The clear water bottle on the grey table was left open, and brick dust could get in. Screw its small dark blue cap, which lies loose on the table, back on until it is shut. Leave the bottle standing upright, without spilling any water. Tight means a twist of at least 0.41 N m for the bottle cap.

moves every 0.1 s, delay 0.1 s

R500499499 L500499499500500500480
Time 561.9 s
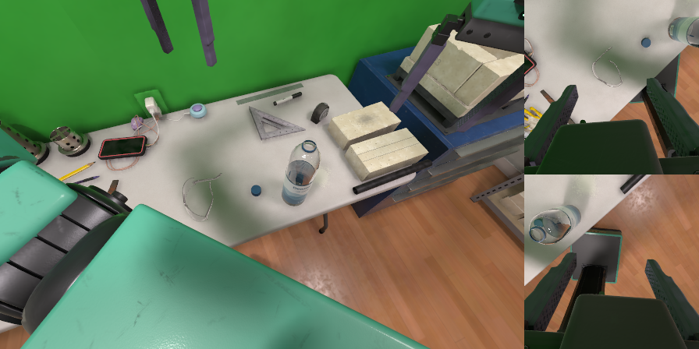C560 R558557308500600500591500459080e594525249 L466554340500600500591500458080e415509287

R500502499502498501500 L498503497500499500500
R500505500505495502500e506500490 L494510495500498500500
R499509500508492503500e509501485 L487519492500496500500
R498513500510489504500e513509482 L482527489500493500500
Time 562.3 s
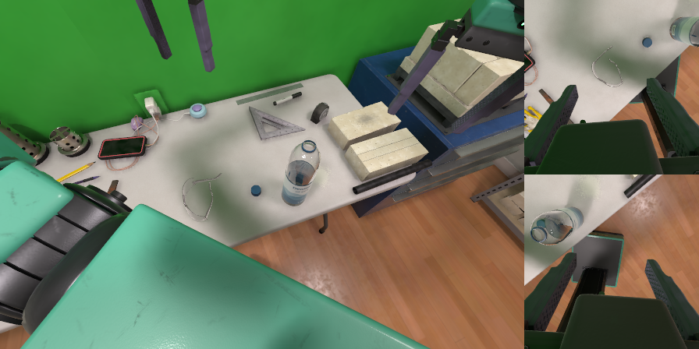C560 R558559308497600507594505465080e597526245 L463559339500600500592500461080e411513286

R497516501512487505500 L481532489500492500500
R497516502513486505500 L482534489500493501500
R497517502513486505500 L483534490500493501500e482532495
R498516502512486506500 L485534492500493501500e487522491
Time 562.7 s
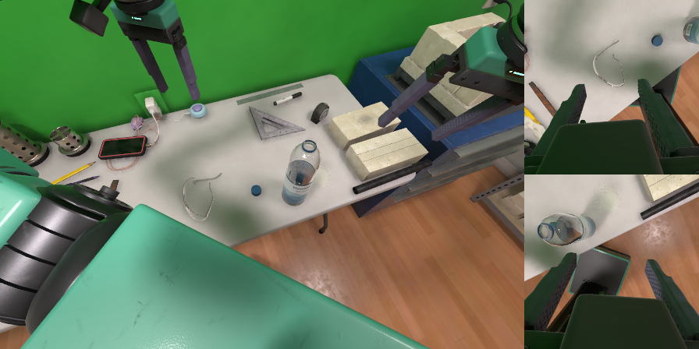C560 R556567310487596523598516487080e603533236 L455574335501600500596499472060e401528284

R497516501512486506500 L487535493500493501500e492505486
R497516501513487505500 L488536493500493501500
R496515501513487505500 L490536494500492501500
R496514501513486505500 L492536496500492500500
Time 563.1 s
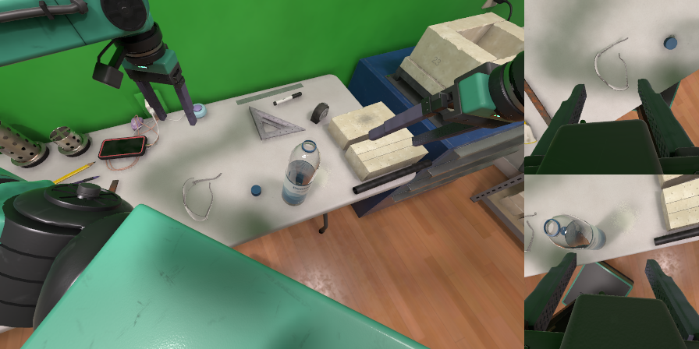C560 R555574311473589537596524511080e607541227 L450590333500600500599500483060e399527279

R495514502513486506500 L495537498500493500500
R494514502512486506500 L499538499501493500500
R494514501512487505500 L505538500501493500500
R494514500513487505500 L510537499500493500500
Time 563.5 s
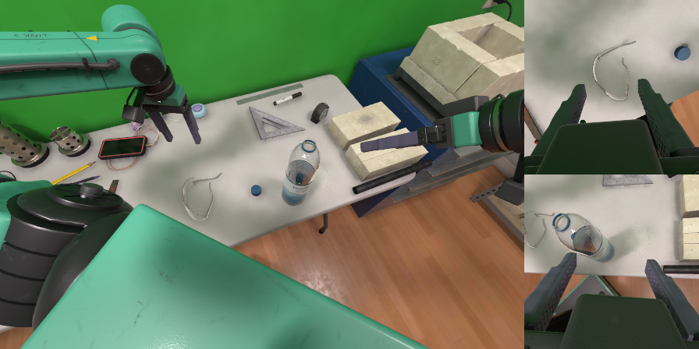C560 R552580312457579545589528536080e608546218 L450607333500600499600500494060e399528281

R494514501513486505500 L515535498501492500500
R494514501513486505500 L520533498501492500500
R493514501513487506500 L524530497501493500500
R493514501512487506500 L526527496501493500500
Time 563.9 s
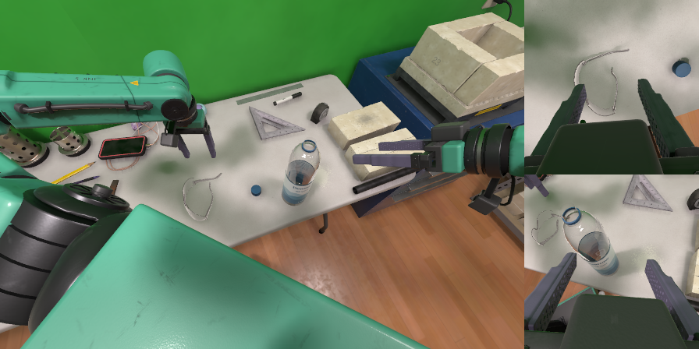C560 R549588313440563549575525561080e608550212 L459623332500600499600500506060e400543289

R492513501512486505500 L529525495501493500500
R491513501513486505500 L530524494501492500500
R491513500513486505500 L531522493501492500500
R490512500513486505500 L533520492500493500500
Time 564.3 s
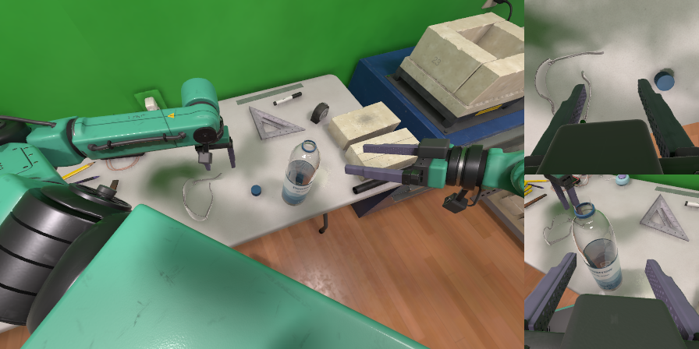C560 R545593313427551546561519577080e608553214 L471633330500600499599500516060e406568293

R489511500513486505500 L534517491500493500500
R489511500513486505500 L534515489501493500500
R489510500512487504500 L532513489501494500500
R490508500511489503500 L528511489501494499500
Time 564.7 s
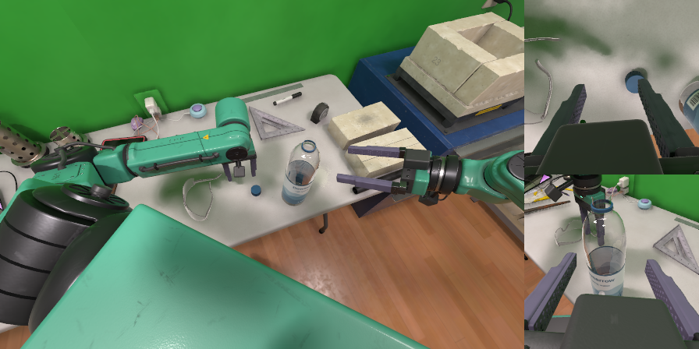C560 R541598314415537537543507590080e606560220 L485640326499600499596501526060e418583295

R491505500508492503500 L521508491501495499500
R494502500505494502500 L514506493
R496501499503497501500 L507503495500499500500
L502500498
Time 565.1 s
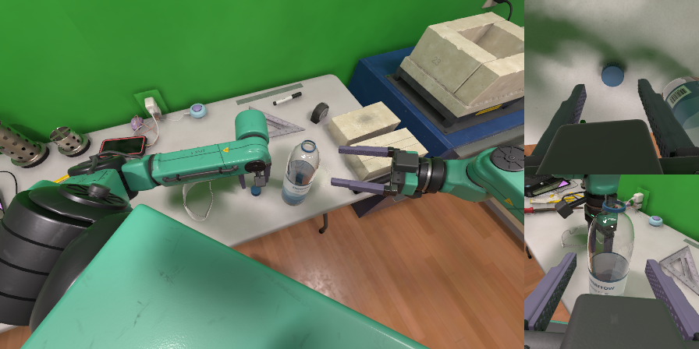C560 R538600314410531532534500594080e605564223 L492643323499600500595501531060e423588295

hold
hold
hold
hold
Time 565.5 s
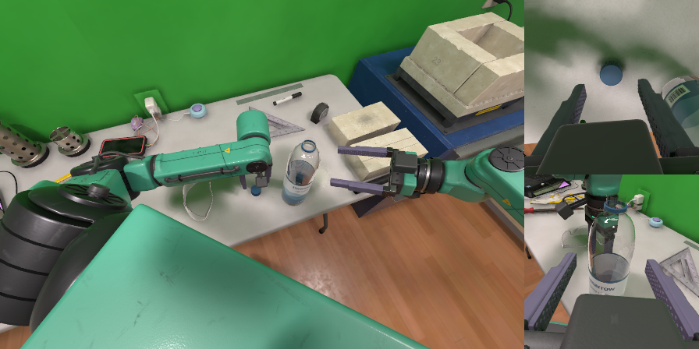C560 R538600314411531533534500594080e605564223 L492643323500600500595501531060e424588296

hold
L499499499
hold
hold
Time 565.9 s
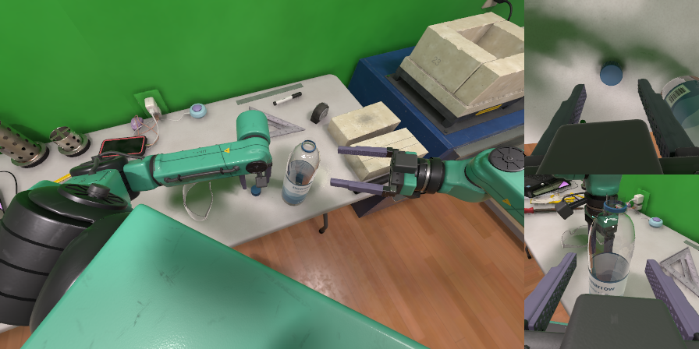C560 R538600314411531533534500594080e605564223 L492642323500600500595501531060e423588295

L499501499500500500492
L499510499
L499519499
L499523499500500499500
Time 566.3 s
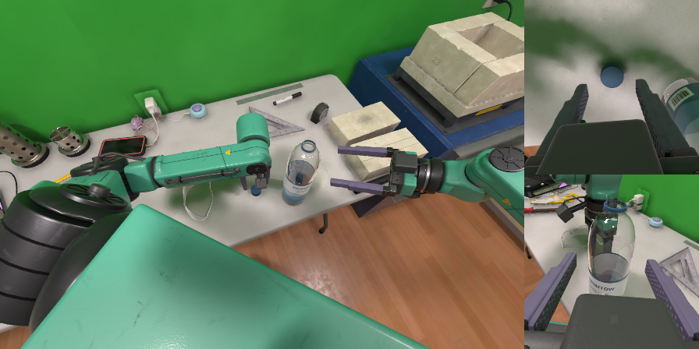C560 R538600314411531533534500594080e605564223 L492647323499600499595501531052e424589295

L499522499
L499517498
L499512498
L499507499
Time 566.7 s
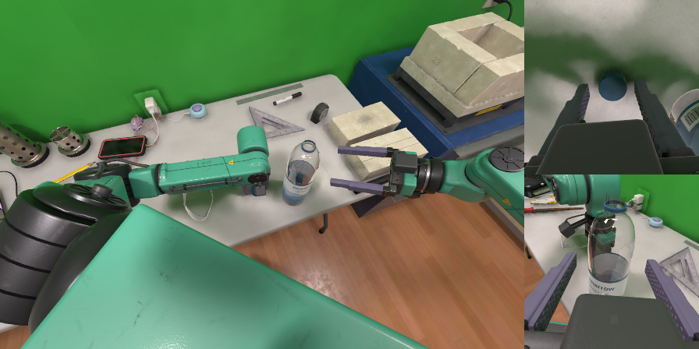C560 R538600314411531533534500594080e605564223 L492655323500600499595500531052e424591293

L500503500
L500501500
hold
hold
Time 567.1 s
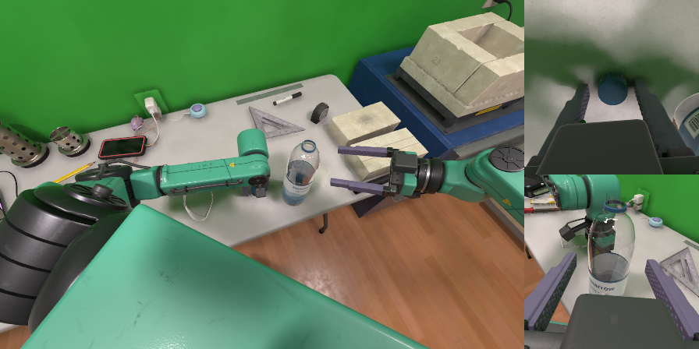C560 R538600314411531533534500594080e605564223 L492656323500600499595500531052e424591293

R499499499 L499499499500500500460
L499499499500500500460
L500499499501500500460
L500499499501500500468
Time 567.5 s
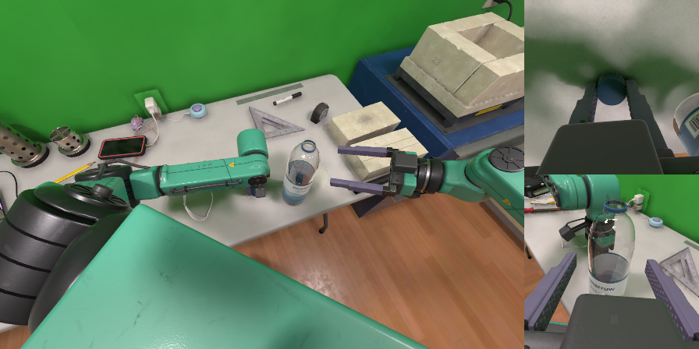C560 R538600314411531533534500594080e605564223 L492656323500600500595500531032e424591293

hold
hold
hold
hold
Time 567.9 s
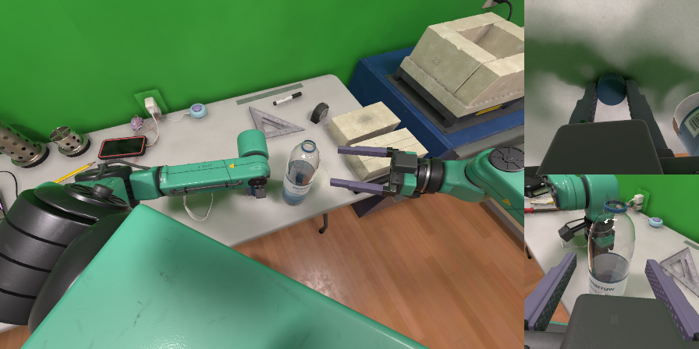C560 R538600314411531533534500594080e605564223 L492656323500600500595500531032e424591292

hold
hold
R488499503500499500500 L500490500500498500500
R477500507 L500478500500495500500e499494506
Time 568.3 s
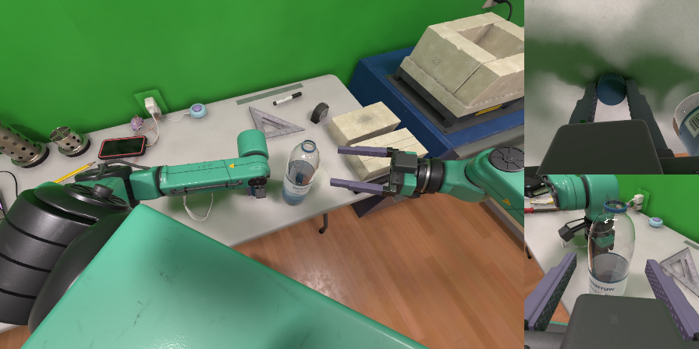C560 R536600315410531532534500594080e605564225 L492654323500600500595500532032e424591293

R469500510 L500465500499493500500
R466499511 L500455500499491500500
R469499510e496501518 L501450499499490501500
R475499508 L502449498500490501500e504486517
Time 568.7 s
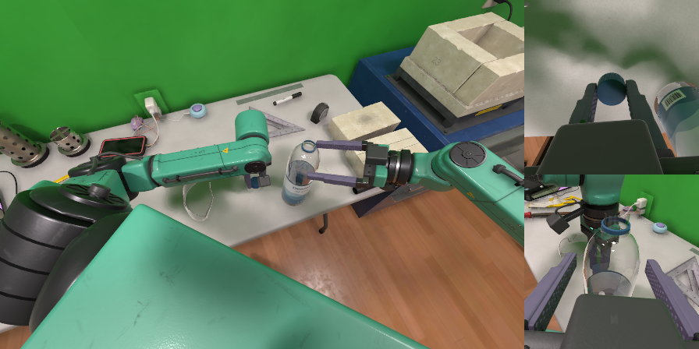C560 R521600320410531531533500594080e603566232 L493634323500600500589500546032e424588296

R484499506 L504449499500490500500e502475524
R490499503501500500474 L504449499499490500500e503470526
R495499501 L506449498499490500500e507470524
L508450497499490500500e510469523
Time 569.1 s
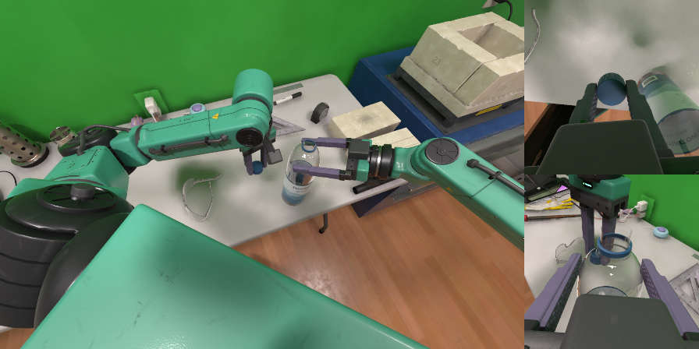C560 R517600321410530531533499594065e602566236 L495612323500600501581499558032e425576306

L510451497499490500500e512467522
L512451498499490500500e515465521
L516452497499490500500e518465519
L521454496499490500500e522464517
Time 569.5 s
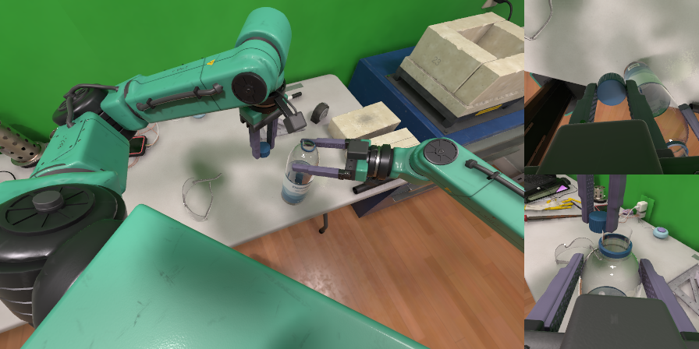C560 R517600321410530532533499594064e602566236 L501592322500600500571500570032e431561315

L529459496500490500500e528462515
Re500498501 L535467496500490500500e533462512
L537481495500491500500e531468507
L534493494500493499500e526475503
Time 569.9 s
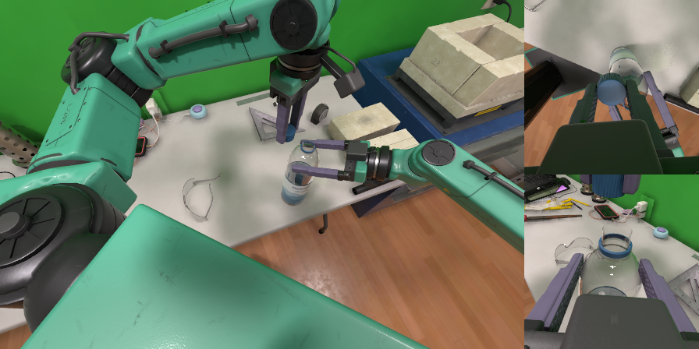C560 R517600321410530532533499594064e602566236 L514581321499600499562501579032e444546320

L526500496500495498500e519484501
L516503498501496498500e512490500
L507503499e505494500
Le501498500
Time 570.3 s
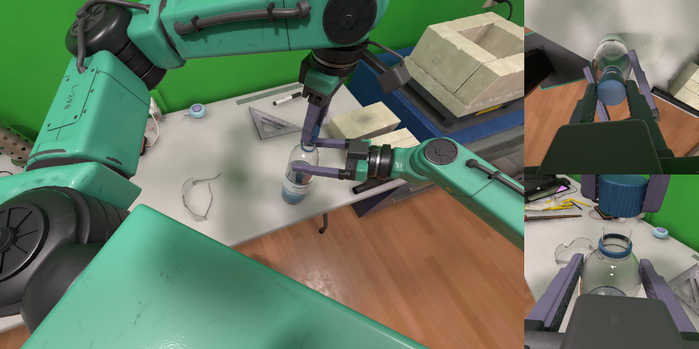C560 R517600321410530532533499594064e602566236 L522581320500600500557500582032e450540320

hold
hold
hold
L500502499
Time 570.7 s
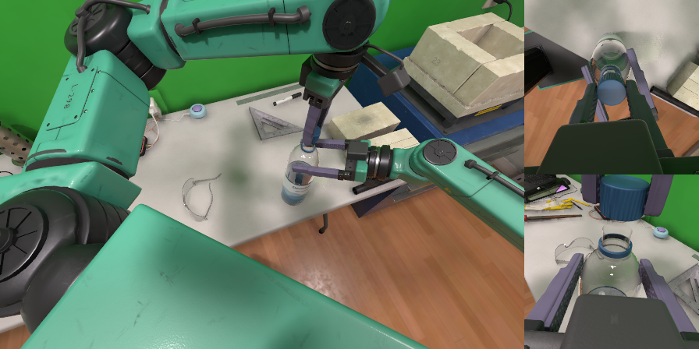C560 R517600321410530532533499594064e602566236 L522582320500600500557500582032e450540320

L500504498e500497499
L499505498e499496499
L499504498e499500500
L499504499
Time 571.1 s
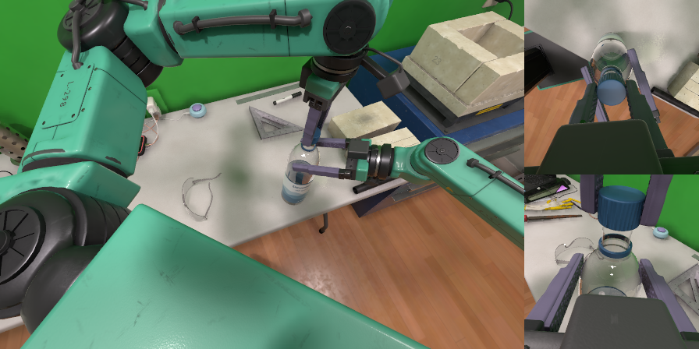C560 R517599321410530532533499594064e602566236 L522583319500600500557500582032e449539320

L499505499
L499506498e501500500
L499505498e500496499
L499505499e501500500
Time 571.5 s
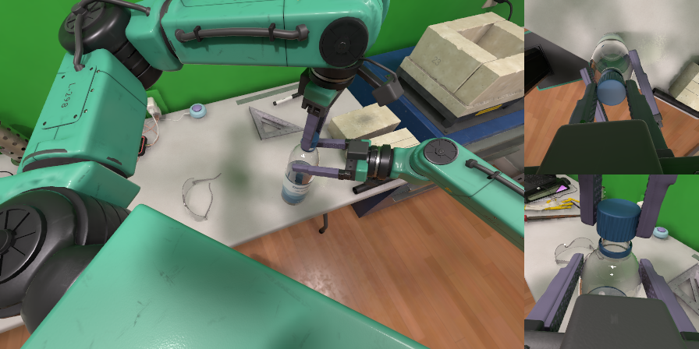C560 R517599321410530532533499594064e602566236 L522586319500600500557500582032e448538320

L500504499e501501500
L500505499e500501500
L499505499e502504501
L499499499e500500500
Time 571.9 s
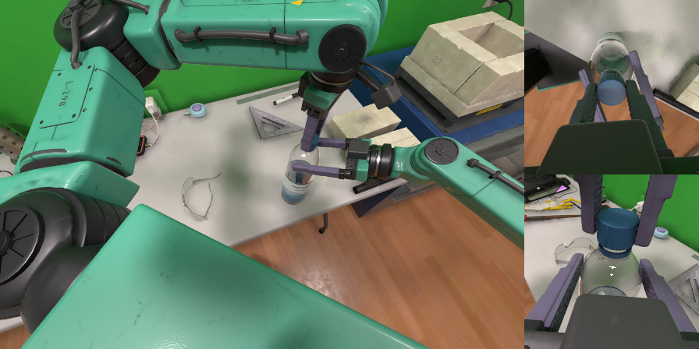C560 R517600321410530532533499594064e602566236 L522587320500600500557500582032e449539321

hold
hold
hold
hold
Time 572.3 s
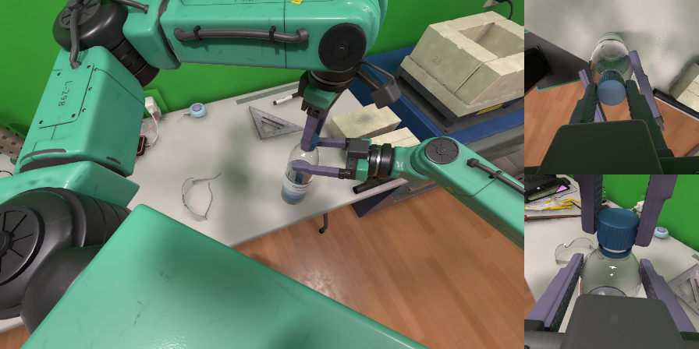C560 R517599321410530532533499594064e602565236 L522587319500600500557500582032e448538320

hold
L499500499500507500500
L499500499500521500500
L499501499500535500500
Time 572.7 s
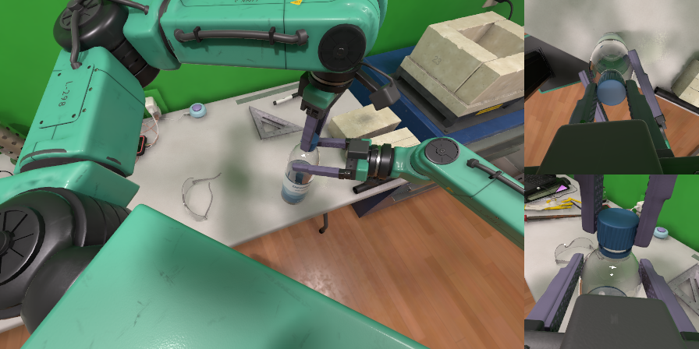C560 R517599321410530532533499594064e602565236 L522587319500600500568500573032e448539320

L499501499500545500500
L499501499500550500500
L499501499500552500500
L499501499500552500500
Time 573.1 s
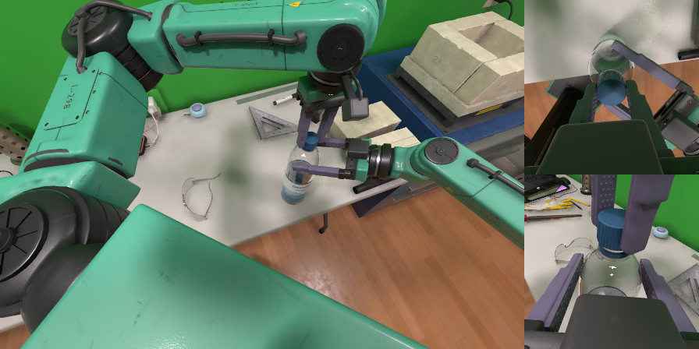C560 R517599321410530532533499594064e602565236 L522587319500600500599500510032e449541321

L499501499500552500500
L499501499500552500500
L499500499500552500500
L499501499500553500500
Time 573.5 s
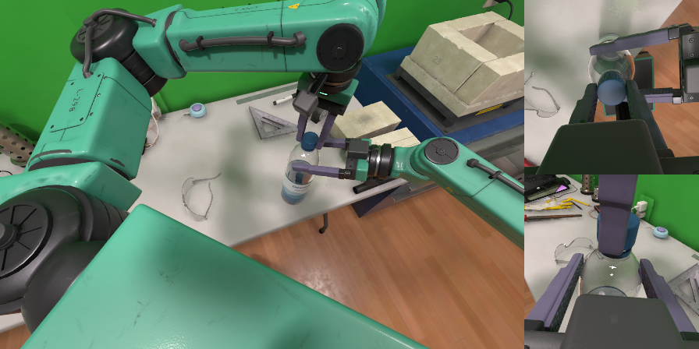C560 R517599321410530532533499594064e602565236 L522587319500600500578500437032e449544321

L499501499500553500500
L499500499500552500500
L500500499500552499500
L500501500500552499500
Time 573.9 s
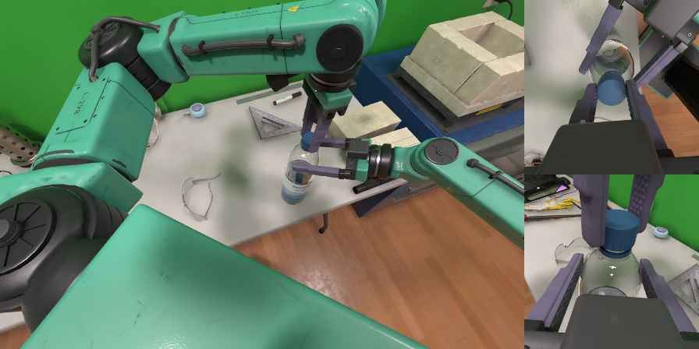C560 R517599321410530532533499594064e602565236 L522587319500600500500500400032e450546321

L500501499500552500500
L500500499500552500500
L500500499499552499500
L500501499499552499500
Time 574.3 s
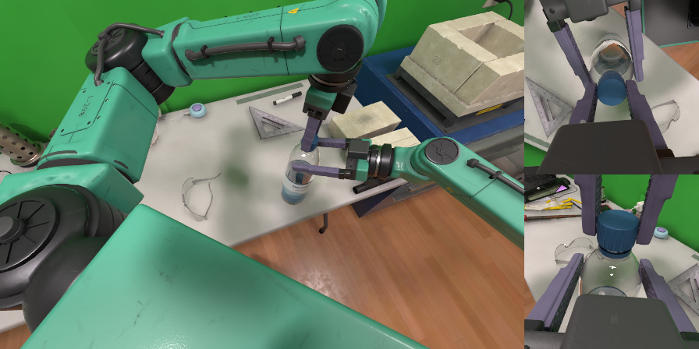C560 R517599321410530532533499594064e602565236 L522587320500600500437500422032e450548321

L499501499500552499500
L500500499500552500500
L500500499500552500500
L500501499499552500500
